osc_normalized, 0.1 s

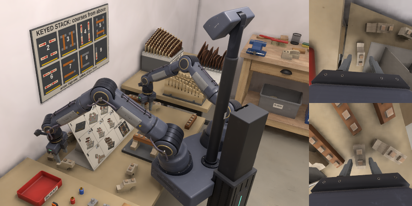R 619 -130 42, 0 0 -100, -3 -100 0, 50. L 467 518 90, 12 -18 -98, 54 -82 21, 54. Base. Camera -668 946 1105, 64 -57 -52, -63 -77 6

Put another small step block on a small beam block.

[-0.001, 0.002, -0.016, 0.000, 0.000, 0.000, 0.09, 0.000, 0.000, 0.000, 0.000, 0.000, 0.000, 0.02, 0.000, 0.000, 0.000]
